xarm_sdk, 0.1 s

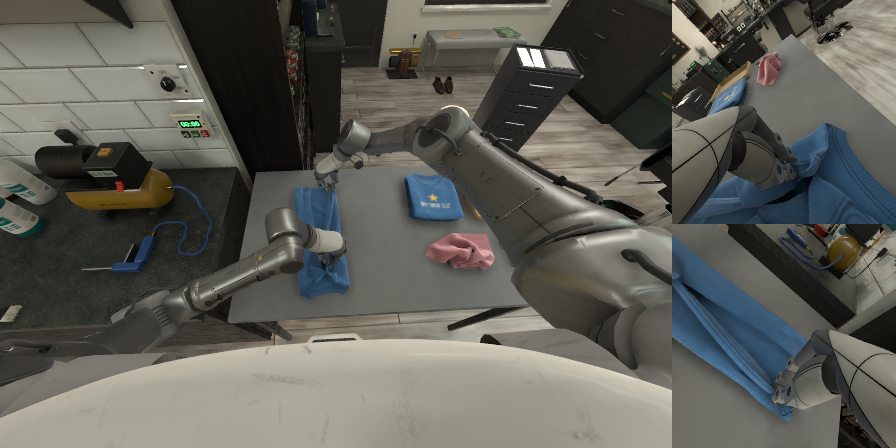R 702 -9 28, 1 -11 -99, -10 99 -11, 0, tips 17 41 136, 24 53 135, 6 52 136, -12 51 132. L 402 -7 38, 0 0 -100, -17 99 0, 0, tips 17 -40 136, 25 -55 136, 7 -54 137, -11 -51 131. Base. Camera 126 -3 680, 54 -3 -84, -5 -100 0
right.set_servo_cartesian([702.1, -9.3, 27.9, -173.7, -0.2, -174.1])
right.set_gripper_position(0)
right.move_thumb(16.7, 40.6, 136.0)
right.move_index(23.8, 52.7, 135.2)
right.move_middle(6.1, 52.3, 136.3)
right.move_ring(-11.5, 51.4, 131.5)
left.set_servo_cartesian([402.2, -6.9, 38.2, 179.8, -0.1, -170.1])
left.set_gripper_position(0)
left.move_thumb(16.7, -40.1, 135.6)
left.move_index(25.0, -54.6, 135.9)
left.move_middle(6.5, -54.3, 136.7)
left.move_ring(-11.3, -51.3, 131.1)
base.move(0.0, 0.0, 0.0)

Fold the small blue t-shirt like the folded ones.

right.set_servo_cartesian([702.3, -9.2, 27.7, -173.6, -0.2, -174.1])
right.move_thumb(19.7, 65.1, 127.0)
right.move_index(22.0, 41.9, 131.1)
right.move_middle(5.9, 46.6, 132.8)
right.move_ring(-11.5, 52.9, 131.5)
left.set_servo_cartesian([402.2, -5.9, 37.9, 179.8, -0.1, -170.0])
left.move_thumb(19.2, -63.6, 126.7)
left.move_index(22.5, -44.0, 131.5)
left.move_middle(6.1, -46.6, 132.2)
left.move_ring(-11.3, -52.7, 131.6)
base.move(0.1, 0.0, 0.0)
